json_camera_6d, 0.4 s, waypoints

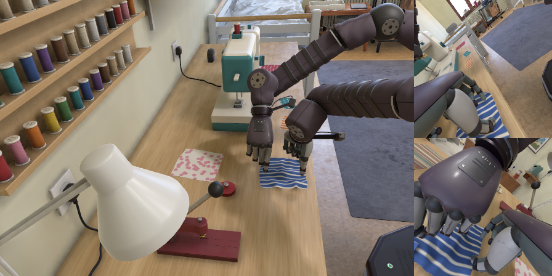R 182 79 1018, 9 83 55, -18 55 -81, 24, tips 15 14 140, 15 70 141, 6 35 80, -9 32 70, -22 32 63. L 288 83 998, 8 83 55, -17 55 -82, 24, tips 15 -14 139, 15 -70 141, 7 -35 80, -9 -32 70, -22 -32 63. Camera 674, -8 -83 -55
{"right": {"position": [0.182, 0.079, 1.018], "rotation": [0.980, 0.023, -0.196, -0.176, 0.553, -0.815], "gripper": 0.024, "thumb": [0.015, 0.014, 0.140], "index": [0.015, 0.070, 0.141], "middle": [0.006, 0.035, 0.080], "ring": [-0.009, 0.032, 0.070], "little": [-0.022, 0.032, 0.063]}, "left": {"position": [0.288, 0.083, 0.998], "rotation": [0.982, 0.027, -0.189, -0.172, 0.552, -0.816], "gripper": 0.024, "thumb": [0.015, -0.014, 0.139], "index": [0.015, -0.070, 0.141], "middle": [0.007, -0.035, 0.080], "ring": [-0.009, -0.032, 0.070], "little": [-0.022, -0.032, 0.063]}}

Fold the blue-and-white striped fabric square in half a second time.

{"right": {"position": [0.184, 0.102, 1.029], "rotation": [0.983, 0.014, -0.181, -0.159, 0.552, -0.818], "gripper": 0.024, "thumb": [0.015, 0.013, 0.140], "index": [0.014, 0.070, 0.140], "middle": [0.006, 0.035, 0.079], "ring": [-0.009, 0.032, 0.071], "little": [-0.022, 0.032, 0.063]}, "left": {"position": [0.289, 0.104, 1.011], "rotation": [0.984, 0.018, -0.176, -0.157, 0.552, -0.819], "gripper": 0.024, "thumb": [0.015, -0.013, 0.139], "index": [0.015, -0.070, 0.141], "middle": [0.007, -0.035, 0.080], "ring": [-0.009, -0.032, 0.071], "little": [-0.022, -0.032, 0.063]}}
